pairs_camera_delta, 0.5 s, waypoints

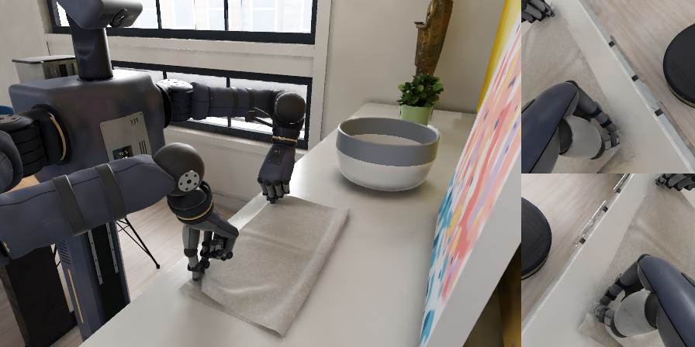R -106 172 617, -14 98 17, 45 -9 89, 0, tips 15 39 123, 16 53 125, 7 45 65, -10 42 58, -21 41 52. L 32 59 873, 12 78 61, 45 -59 66, 0, tips 14 -39 125, 16 -54 126, 7 -45 65, -10 -43 58, -22 -41 53. Camera 428, 1 -91 -41

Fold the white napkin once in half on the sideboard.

R: position x=+0 y=+4 z=+1 rotation rx=+14.7 ry=+3.2 rz=-7.1 thumb thumb_x=+0 thumb_y=+4 thumb_z=-2 index index_x=+1 index_y=-4 index_z=-2 middle middle_x=+0 middle_y=+0 middle_z=-1 ring ring_x=+0 ring_y=+0 ring_z=+0 little little_x=+0 little_y=+0 little_z=+0 | L: position x=+1 y=+3 z=+2 rotation rx=-15.3 ry=-3.5 rz=+7.7 thumb thumb_x=+2 thumb_y=-10 thumb_z=-3 index index_x=+1 index_y=+9 index_z=-3 middle middle_x=+0 middle_y=+0 middle_z=-1 ring ring_x=-1 ring_y=+1 ring_z=-1 little little_x=+0 little_y=+0 little_z=+0
